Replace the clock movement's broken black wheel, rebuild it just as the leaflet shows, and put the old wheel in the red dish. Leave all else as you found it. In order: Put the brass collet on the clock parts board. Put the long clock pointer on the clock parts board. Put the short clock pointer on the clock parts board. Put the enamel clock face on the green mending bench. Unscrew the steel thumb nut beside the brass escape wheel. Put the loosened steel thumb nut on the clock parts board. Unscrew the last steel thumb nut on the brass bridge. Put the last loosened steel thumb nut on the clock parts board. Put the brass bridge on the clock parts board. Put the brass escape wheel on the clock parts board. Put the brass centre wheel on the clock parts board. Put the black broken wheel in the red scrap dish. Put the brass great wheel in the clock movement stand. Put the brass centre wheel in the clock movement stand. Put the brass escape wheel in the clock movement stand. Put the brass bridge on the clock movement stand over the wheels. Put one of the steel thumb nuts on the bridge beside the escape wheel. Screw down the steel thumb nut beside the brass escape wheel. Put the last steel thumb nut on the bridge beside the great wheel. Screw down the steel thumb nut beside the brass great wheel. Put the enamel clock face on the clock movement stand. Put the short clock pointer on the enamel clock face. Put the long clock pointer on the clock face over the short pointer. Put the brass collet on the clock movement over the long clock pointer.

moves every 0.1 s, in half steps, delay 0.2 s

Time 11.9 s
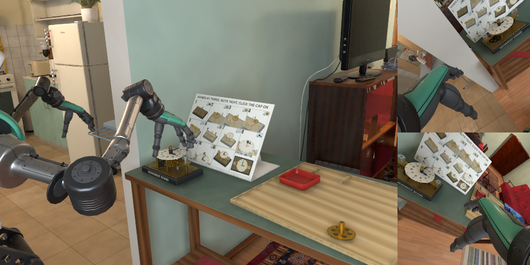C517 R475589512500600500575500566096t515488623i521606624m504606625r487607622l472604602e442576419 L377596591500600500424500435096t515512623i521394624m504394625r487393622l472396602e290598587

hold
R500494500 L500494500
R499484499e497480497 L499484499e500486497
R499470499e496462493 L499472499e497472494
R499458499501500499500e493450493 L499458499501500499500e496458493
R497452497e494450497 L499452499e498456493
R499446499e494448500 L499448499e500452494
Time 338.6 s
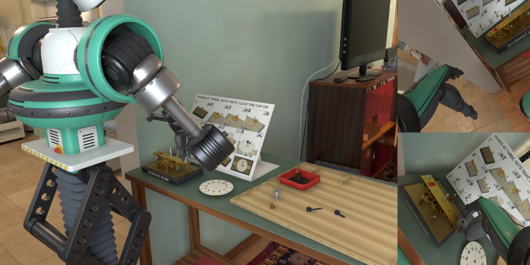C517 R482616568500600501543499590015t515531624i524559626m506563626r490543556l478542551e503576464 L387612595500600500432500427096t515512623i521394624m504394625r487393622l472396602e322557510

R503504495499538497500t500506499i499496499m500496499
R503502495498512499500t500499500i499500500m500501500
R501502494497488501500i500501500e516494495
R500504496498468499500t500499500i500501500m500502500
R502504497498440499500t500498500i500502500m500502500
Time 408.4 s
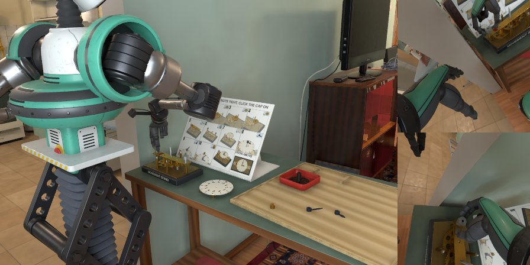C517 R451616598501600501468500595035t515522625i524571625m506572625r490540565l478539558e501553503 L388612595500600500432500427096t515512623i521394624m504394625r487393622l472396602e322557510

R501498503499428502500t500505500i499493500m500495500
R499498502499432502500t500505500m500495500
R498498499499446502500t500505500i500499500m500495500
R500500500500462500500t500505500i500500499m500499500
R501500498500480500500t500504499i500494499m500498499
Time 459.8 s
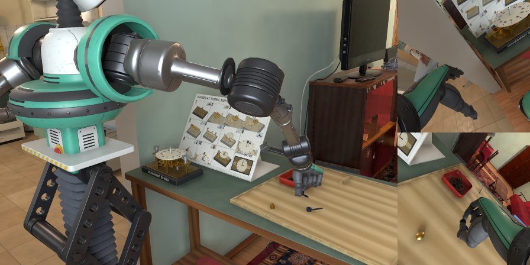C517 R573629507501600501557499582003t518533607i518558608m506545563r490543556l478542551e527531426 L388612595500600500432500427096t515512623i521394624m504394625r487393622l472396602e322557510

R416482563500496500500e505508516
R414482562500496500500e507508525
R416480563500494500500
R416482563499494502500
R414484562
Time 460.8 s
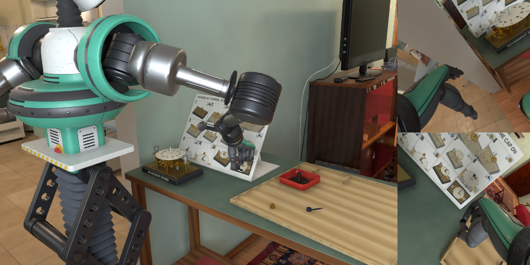C517 R526619541501600501551499586003t518533607i518558608m506545563r490543556l478542551e529539440 L388612595500600500432500427096t515512623i521394624m504394625r487393622l472396602e322557510

R414482562500496500500e493524574
R414484562500496500500e489524576
R416480563500496500500e482522580
R416480563500494500500e475518580
R414482562e470518582
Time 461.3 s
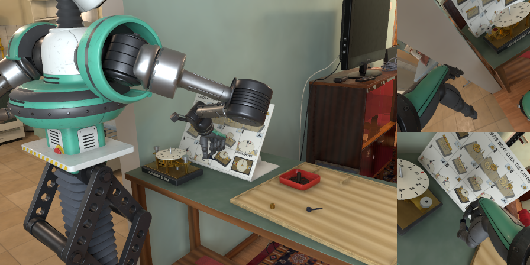C517 R503615557501600501547499588003t518533607i518558608m506545563r490543556l478542551e528546460 L388612595500600500432500427096t515512623i521394624m504394625r487393622l472396602e322557510

R414484562501496498500e464516583
R414484562501496498500e461514581
R417484561500496500500e456510578
R430490550500496500500e457508563
R449498538502496501500e465506545
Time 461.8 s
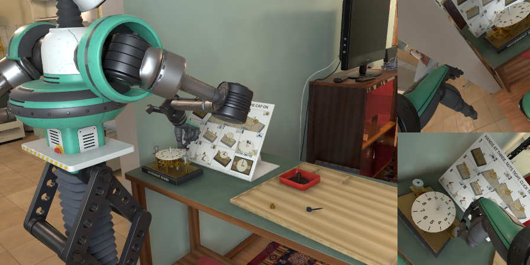C517 R480610574501600501543499590003t518533607i518558608m506545563r490543556l478542551e519550482 L388612595500600500432500427096t515512623i521394624m504394625r487393622l472396602e322557510

R469504522
R489508507
R497506501
hold
hold
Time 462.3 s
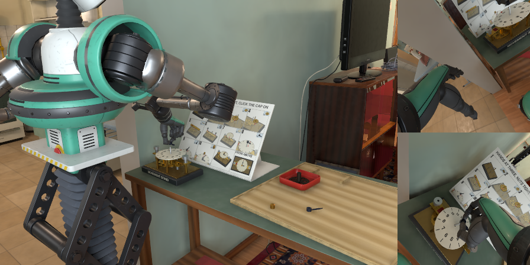C517 R468610583501600501541499591003t518533607i518558608m506545563r490543556l478542551e511552493 L387612595500600500432500427096t515512623i521394624m504394625r487393622l472396602e322557510

hold
hold
R502508497
R502514497
R502514497
R500510500
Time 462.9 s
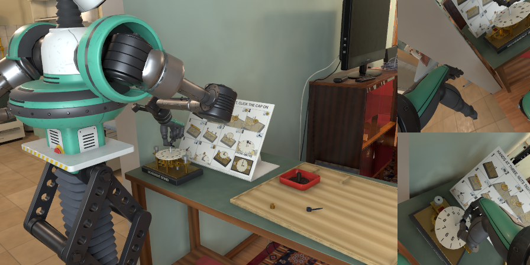C517 R468611583500600501541499591003t518533607i518558608m506545563r490543556l478542551e511552493 L387612595500600500432500427096t515512623i521394624m504394625r487393622l472396602e322557510

R500508500
R500506500
hold
hold
hold
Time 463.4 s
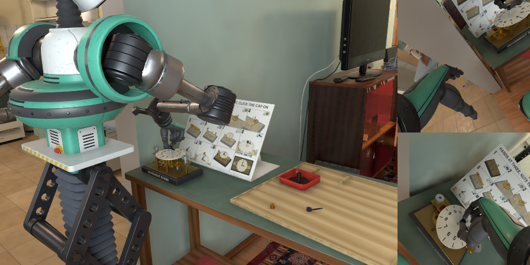C517 R467614583500600501541499591003t518533607i518558608m506545563r490543556l478542551e510554492 L387612595500600500432500427096t515512623i521394624m504394625r487393622l472396602e322557510

R503500499
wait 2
R501514498501498498500
R500528500501494498500
R500528500
R501518498
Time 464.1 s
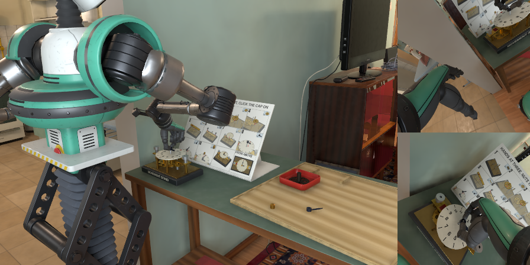C517 R468616583501600502540498592003t518533606i518558608m506545563r490543556l478542551e510554492 L387612595500600500432500427096t515512623i521394624m504394625r487393622l472396602e322557510

R501508498
hold
hold
Rt500503498i501496498
R502500501t500499500i500499500
Ri500501500
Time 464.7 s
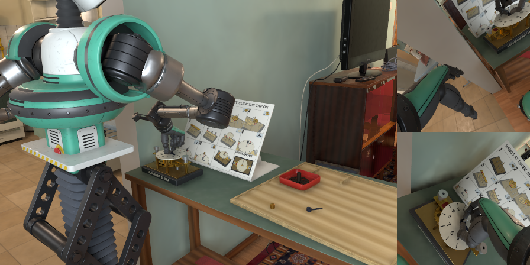C517 R468619583501600502539498592003t518533606i518558608m506545563r490543556l478542551e510556492 L387612595500600500432500427096t515512623i521394624m504394625r487393622l472396602e322557510

R500498500t500498500i500502500
Rt500497500i500503500
R500494500t500497500i500503500
R498476499t499494501i499508499m500499504r500498503l501498502
R498456499t499496500m500500506r500497504l500499503e512480502
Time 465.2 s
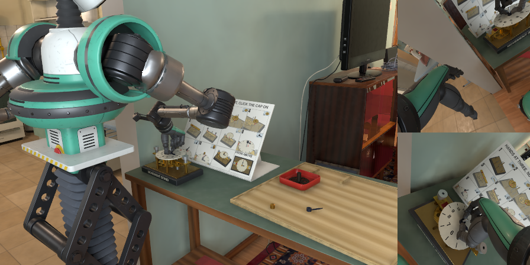C517 R468619583501600502539498592006t518531606i519560608m506545563r490543556l478542551e510556492 L388612595500600500432500427096t515512623i521394624m504394625r487393622l472396602e322557510

R499448497m500500506r500498506l501498505e514476503
R499452497m500500506r500500504l500499504e512480502
R498466499m500499505r500500503
R499482502r500500502l500500502
R500492500m500500502r500500502
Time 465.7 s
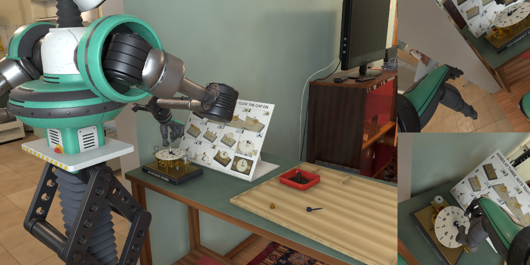C517 R467609582501600502539498592015t517526606i518568607m506544570r490540562l479540556e512551492 L388612595500600500432500427096t515512623i521394624m504394625r487393622l472396602e322557510

Rr500500502l500500502
R500500500r500500502
Rl501500501
hold
Rl501499501
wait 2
R517502487500498500500
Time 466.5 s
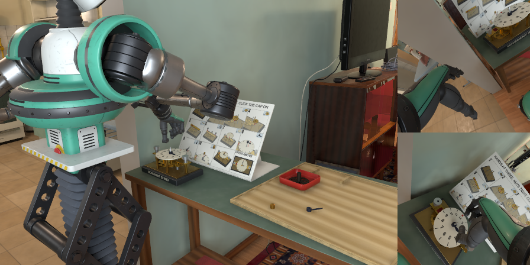C517 R467606582501600502539498592015t517526606i518568607m506543574r490540566l479539560e513551492 L388612595500600500432500427096t515512623i521394624m504394625r487393622l472396602e322557510

R535506471
R557512456502496501500
R573516445e547486425
R580516435499496502500
R580516435
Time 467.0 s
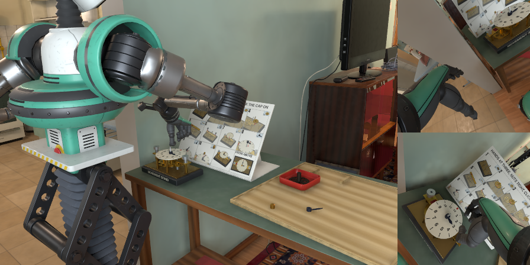C517 R476608575501600503537497593015t517526606i518568607m506543574r490540566l479539560e518550485 L387612595500600500432500427096t515512623i521394624m504394625r487393622l472396602e322557510

R579518437499496502500
R579516437500494500500
R579516437e523470419
R581518438498496499500
R581518438
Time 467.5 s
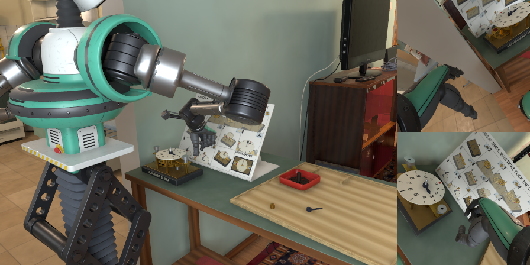C517 R498613558501600503533497594015t517526606i518568607m506543574r490540566l479539560e528546461 L388612595500600500432500427096t515512623i521394624m504394625r487393622l472396602e322557510

R581516438499496502500
R579516437
R582516436500496500500
R580518435500494500500e496470447
R581516438e497466457
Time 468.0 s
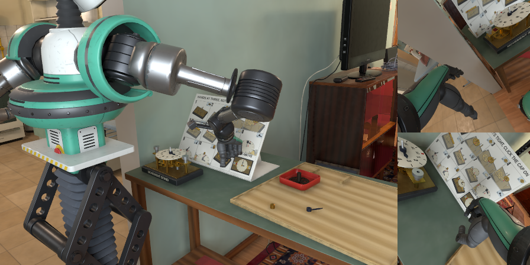C517 R521618541500600502530498595015t517526606i518568607m506543574r490540566l479539560e530538441 L388612595500600500432500427096t515512623i521394624m504394625r487393622l472396602e322557510

R581516438500496500500
R579518437500496500500
R579518437499496502500
R579516437499496502500
R579516437500496500500
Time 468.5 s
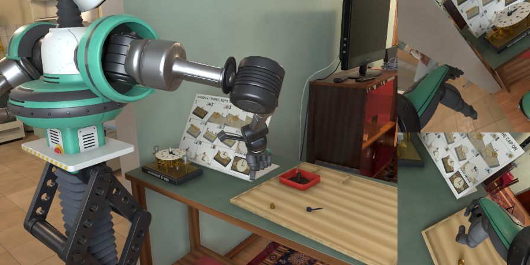C517 R543623524500600502526498597015t517526606i518568607m506543574r490540566l479539560e528530429 L388612595500600500432500427096t515512623i521394624m504394625r487393622l472396602e322557510

R578516439500496500500
R581516438500494500500
R578516439500494500500
R575516441
R570516445500496500500
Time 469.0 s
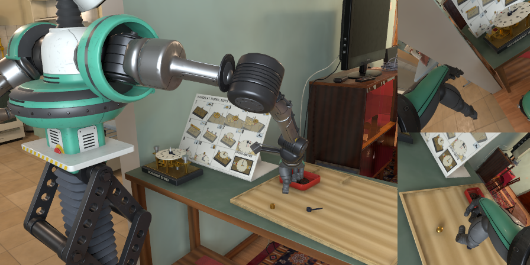C517 R565627507500600502522498598015t517526606i518568607m506543574r490540566l479539560e527528425 L388612595500600500432500427096t515512623i521394624m504394625r487393622l472396602e322557510

R550520460
R530522476501498498500
R514518492501498498500
R504512498
hold
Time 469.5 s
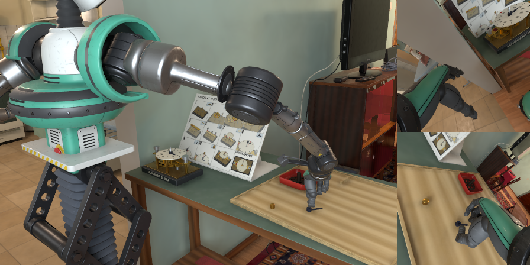C517 R579633496500600502520498598015t517526606i518568607m506543574r490540566l479539560e526535426 L388612595500600500432500427096t515512623i521394624m504394625r487393622l472396602e322557510

hold
R500500500
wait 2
R498510499500498500500
R497520498
R496524500500498500500
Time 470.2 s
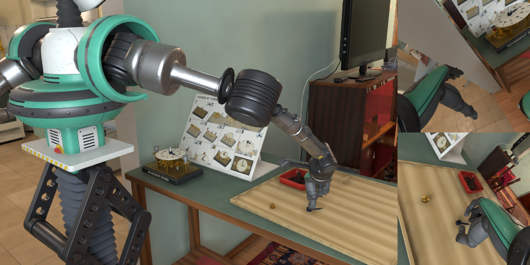C517 R579634496500600502519498598015t517526606i518568607m506543574r490540566l479539560e526536427 L388612595500600500432500427096t515512623i521394624m504394625r487393622l472396602e322557510

R497522501t500503500i500498500
R499514502t500505500i500495500
hold
Ri500495500
R500500500i500495500
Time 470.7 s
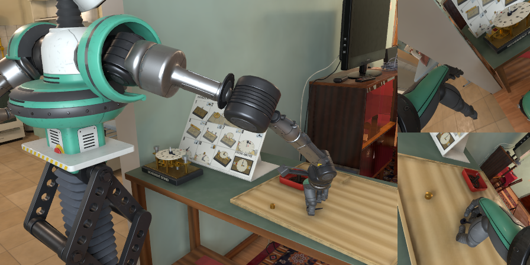C517 R579639496500600502518498598011t517528606i518566607m506543574r490540566l479539560e526540429 L388612595500600500432500427096t515512623i521394624m504394625r487393622l472396602e322557510

Rt500501500i501495500
Rt500502500i501495500
Rt500503500i500495500
Rt500501500i499500500
R500498500t500502499i500498499m500500499r500500499l500500499
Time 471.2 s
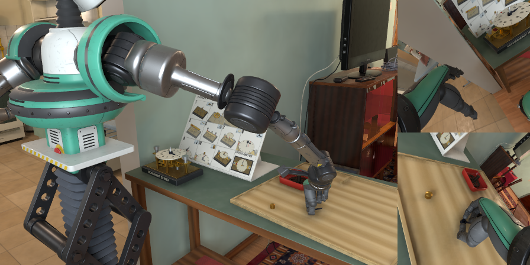C517 R579639496500600502518498598004t517532606i519559608m506543574r490540566l479539560e526540429 L388612595500600500432500427096t515512623i521394624m504394625r487393622l472396602e322557510

R500494500t501503498i501497498m500500497r500500497l500500497
R500488500l501500497
R501480498t500504499i501495498m500500497r500500497
R501478498m500500497r500500497l501500497
R500484500m500500497
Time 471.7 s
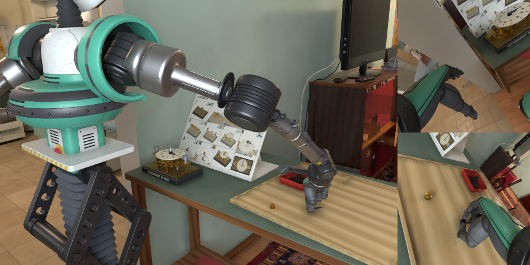C517 R579638496501600502518498598002t518533606i519558608m506544572r490540563l479539557e526539428 L388612595500600500432500427096t515512623i521394624m504394625r487393622l472396602e322557510

R500490500t500504498m500500497r500500497l500500498
R500494500
Rm500500497r500501498l500501498
hold
hold
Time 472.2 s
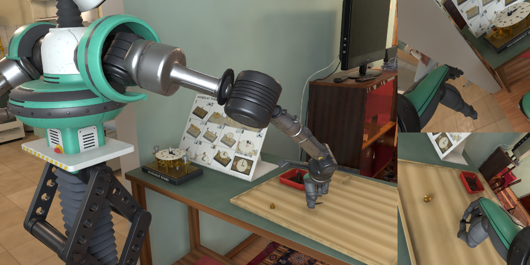C517 R579634496501600502518498598002t518533607i519558608m507544567r490540560l479539554e526537427 L388612595500600500432500427096t515512623i521394624m504394625r487393622l472396602e322557510

Ri501495497m500501499r499501499l500501499
hold
hold
R484496512500498500500t500505497i501493496m500500499r500501499l500501499
R465492529500496500500t500506497
R445486545500492500500m500500499r500501498
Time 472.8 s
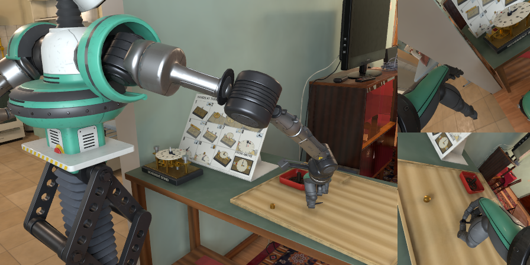C517 R579634496500600502518498598003t518533607i519558608m507545565r490541558l479541552e526537427 L388612595500600500432500427096t515512623i521394624m504394625r487393622l472396602e322557510

R430482555500490500500
R422480561500490500500m500501499r500501499e509474505
R421480563499490502500e511476513
R421478563499490502500
R421480563500490500500
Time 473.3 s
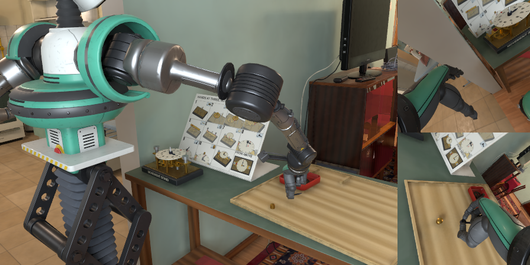C517 R563631508501600502511498599003t517533607i518558608m507545563r490543556l478542551e527532426 L388612595500600500432500427096t515512623i521394624m504394625r487393622l472396602e322557510

R421480563500490500500
R421480563500490500500
R421480563500490500500
R421480563500490500500
R422480561500490500500
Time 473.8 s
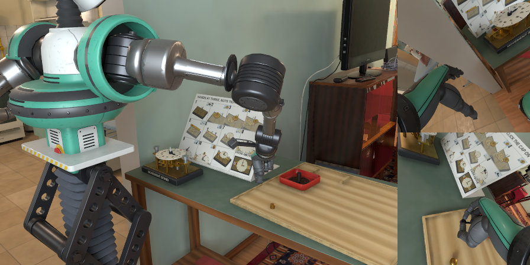C517 R541625525500600502501498600003t517533607i518558608m507545563r490543556l478542551e530529432 L388612595500600500432500427096t515512623i521394624m504394625r487393622l472396602e322557510

R421480563502490501500e508508546
R421480563500490500500
R422478564500490500500
R422480561500490500500
R422480561500490500500
